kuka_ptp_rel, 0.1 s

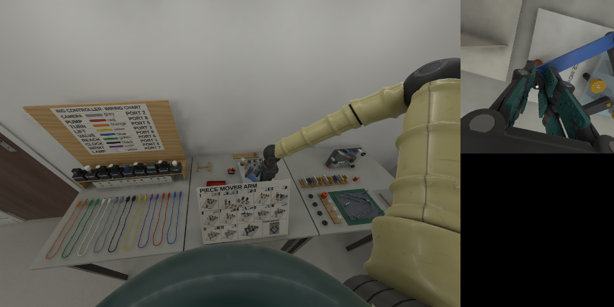R joints 117 38 28 118 -90 -42 -24, 613 -247 103, 0 0 -100, 100 3 0, 16. Torso joints 766. Base. Head -5 45. Camera 131 -8 837, 70 -6 -71, -9 -100 0

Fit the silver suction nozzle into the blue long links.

PTP_REL {A1 -0.22, A2 0.18, A3 0.23, A4 -0.04, A5 -0.20, A6 -0.18, A7 0.05}
GRIP(0.0)
